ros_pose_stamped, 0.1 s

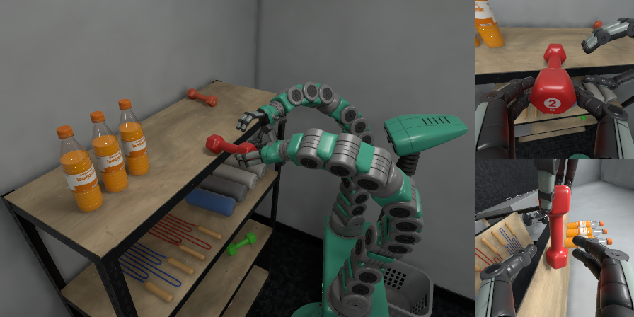R 518 155 1555, 50 82 -28, 25 17 95, 56, tips 0 -37 146, 12 36 146, -12 36 146. L 491 245 1546, 81 -39 -43, -43 -90 0, 51, tips 0 33 145, 12 -37 146, -12 -31 147. Camera 324 1015 2061, 21 -80 -56, -97 -25 0
right_pose: {position: {x: 0.5183, y: 0.1549, z: 1.5548}, orientation: {x: 0.263, y: 0.756, z: 0.586, w: 0.124}}
right_gripper: {position: 0.0559}
right_thumb: {thumb_x: 0.0000, thumb_y: -0.0372, thumb_z: 0.1456}
right_index: {index_x: 0.0115, index_y: 0.0355, index_z: 0.1465}
right_middle: {middle_x: -0.0115, middle_y: 0.0360, middle_z: 0.1465}
left_pose: {position: {x: 0.4914, y: 0.2454, z: 1.5460}, orientation: {x: 0.825, y: -0.189, z: 0.519, w: 0.117}}
left_gripper: {position: 0.0505}
left_thumb: {thumb_x: 0.0000, thumb_y: 0.0334, thumb_z: 0.1447}
left_index: {index_x: 0.0115, index_y: -0.0374, index_z: 0.1463}
left_middle: {middle_x: -0.0115, middle_y: -0.0310, middle_z: 0.1466}

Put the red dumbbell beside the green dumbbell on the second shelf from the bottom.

right_pose: {position: {x: 0.5235, y: 0.1645, z: 1.5534}, orientation: {x: 0.262, y: 0.754, z: 0.590, w: 0.124}}
right_gripper: {position: 0.0562}
right_thumb: {thumb_x: 0.0000, thumb_y: -0.0364, thumb_z: 0.1458}
right_index: {index_x: 0.0115, index_y: 0.0357, index_z: 0.1465}
right_middle: {middle_x: -0.0115, middle_y: 0.0364, middle_z: 0.1465}
left_pose: {position: {x: 0.4905, y: 0.2458, z: 1.5475}, orientation: {x: 0.826, y: -0.188, z: 0.518, w: 0.118}}
left_gripper: {position: 0.0360}
left_thumb: {thumb_x: 0.0000, thumb_y: 0.0033, thumb_z: 0.1349}
left_index: {index_x: 0.0115, index_y: -0.0124, index_z: 0.1403}
left_middle: {middle_x: -0.0115, middle_y: -0.0069, middle_z: 0.1394}
